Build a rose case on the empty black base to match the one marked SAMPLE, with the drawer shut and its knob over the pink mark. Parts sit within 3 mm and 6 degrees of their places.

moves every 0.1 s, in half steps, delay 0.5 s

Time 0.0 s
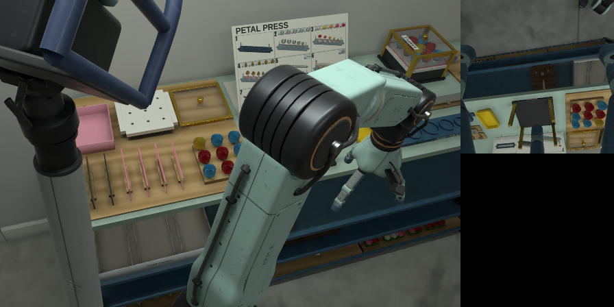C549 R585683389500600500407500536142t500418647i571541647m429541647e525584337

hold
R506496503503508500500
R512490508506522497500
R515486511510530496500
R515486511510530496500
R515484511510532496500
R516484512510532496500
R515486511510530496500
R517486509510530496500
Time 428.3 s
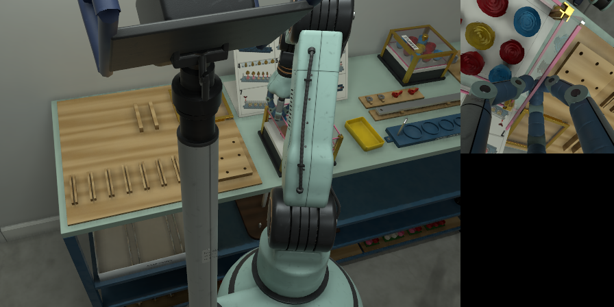C549 R550716477496600492405494469000t500487645i506501647m495501647e546597416

R500506497503498500500
R500508497504498499500
R500510497504500499500
R500510497504500502500
hold
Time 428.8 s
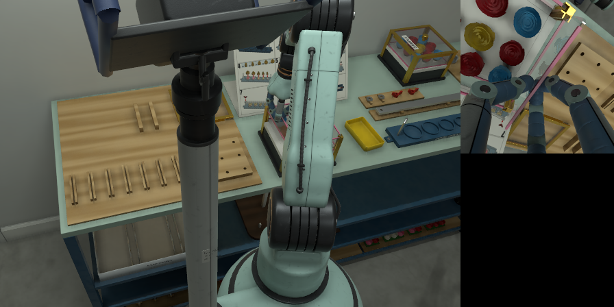C549 R551716476496600493405494469000t500487645i505501647m495501647e546597416

hold
hold
R500502500
R500508500
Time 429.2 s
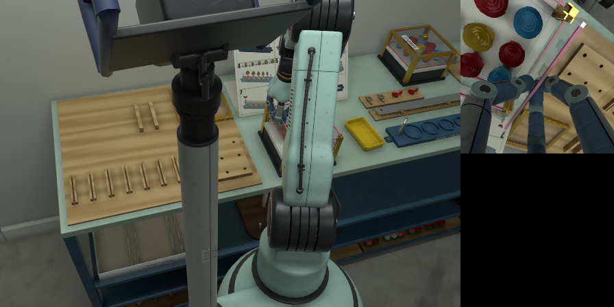C549 R551718476497600495405495468000t500487645i505501647m495501647e546597415

R500512500
R500512500
R500510500
R500510500503500500500
R500512500
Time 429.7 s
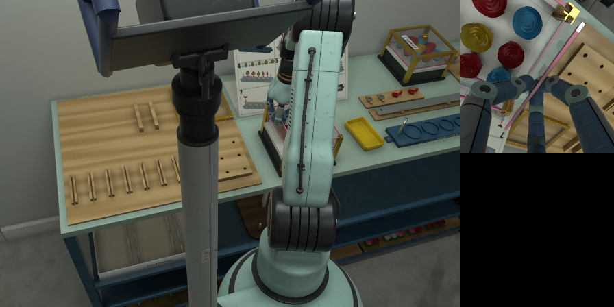C549 R551719476496600496405495468000t500487645i505501647m495501647e546597416

R499512499
R500512500
R501512499
R501510499
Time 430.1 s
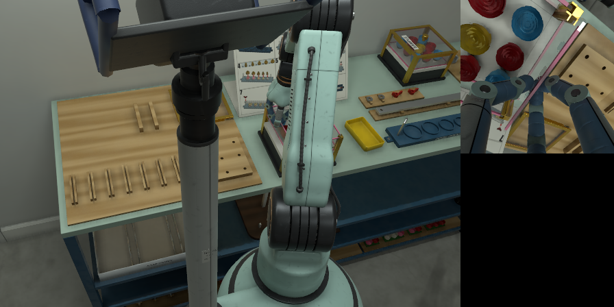C549 R551721476496600496405495468000t500487645i505501647m495501647e546598417

R500510497
R499512499
R500512500501500501500
R501510499
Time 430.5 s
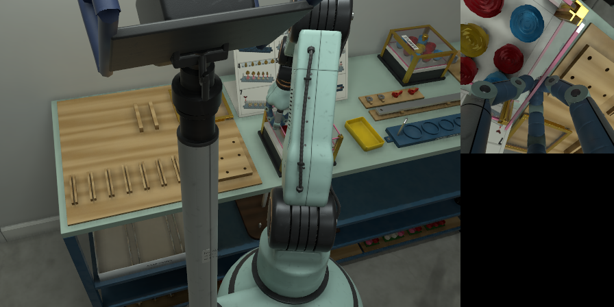C549 R551724476496600497405495468000t500487645i505501647m495501647e546598418

R500508500
R500508500
R500506500
hold
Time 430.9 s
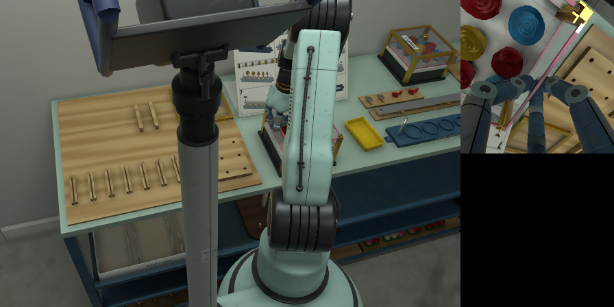C549 R551726476496600497405495468000t500487645i505502647m495501647e546599419

hold
Rt500504498i491496495m509496495
Rt500501499i498499499m502499499
Rt500498500i501501500m499501500
